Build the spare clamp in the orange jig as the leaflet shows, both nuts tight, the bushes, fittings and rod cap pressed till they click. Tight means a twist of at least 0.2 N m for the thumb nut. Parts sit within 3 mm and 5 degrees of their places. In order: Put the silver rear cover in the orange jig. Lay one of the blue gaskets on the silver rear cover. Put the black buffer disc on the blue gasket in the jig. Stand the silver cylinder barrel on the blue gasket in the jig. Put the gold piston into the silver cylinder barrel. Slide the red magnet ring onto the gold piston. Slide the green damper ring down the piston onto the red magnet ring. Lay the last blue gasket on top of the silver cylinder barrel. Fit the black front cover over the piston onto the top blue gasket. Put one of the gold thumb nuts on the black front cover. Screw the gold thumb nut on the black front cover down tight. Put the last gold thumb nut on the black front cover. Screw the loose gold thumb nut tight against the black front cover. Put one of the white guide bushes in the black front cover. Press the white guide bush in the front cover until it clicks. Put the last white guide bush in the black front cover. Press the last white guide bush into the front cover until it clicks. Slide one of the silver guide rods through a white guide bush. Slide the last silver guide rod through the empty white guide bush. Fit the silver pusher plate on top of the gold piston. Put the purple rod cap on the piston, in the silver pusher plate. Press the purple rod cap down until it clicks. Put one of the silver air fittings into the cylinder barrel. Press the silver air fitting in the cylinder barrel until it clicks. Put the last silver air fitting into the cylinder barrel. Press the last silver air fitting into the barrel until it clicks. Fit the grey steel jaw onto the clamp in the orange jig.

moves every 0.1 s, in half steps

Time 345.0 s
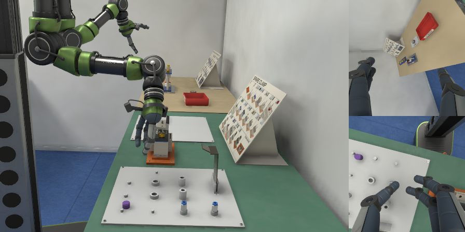C517 R478599476479598499469494595021t500475649i512523647m488504643e399530502 L456530698556550566468587462126t500575645i512426647m488426647e381530611

R530456631
R530454631
R530454631
R530456631
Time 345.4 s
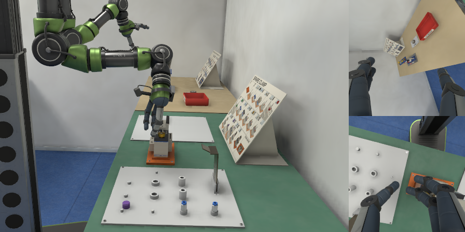C517 R483591500479598499469494595021t500475649i512523647m488504643e405530501 L456531698556550566468587462126t500575645i512426647m488426647e381530611

R530460633
R530464633
R525480615
R517502584
